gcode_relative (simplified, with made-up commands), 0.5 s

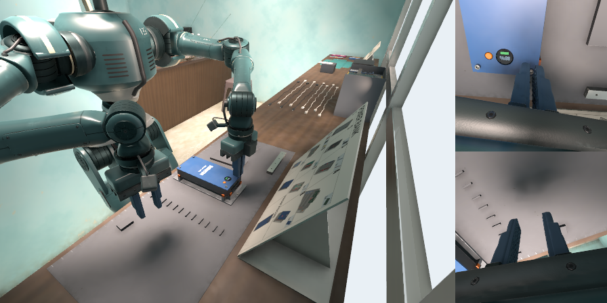R 432 -264 91, 0 0 -100, -21 -98 0, 30. L 518 -9 60, 0 0 -100, 14 99 0, 6. Base. Camera 754 -465 462, -43 72 -54, 85 52 2

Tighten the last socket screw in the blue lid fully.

T2 G91 G1 X0.0 Y0.0 Z0.0 A0.0 B0.0 C-35.5 S0.0
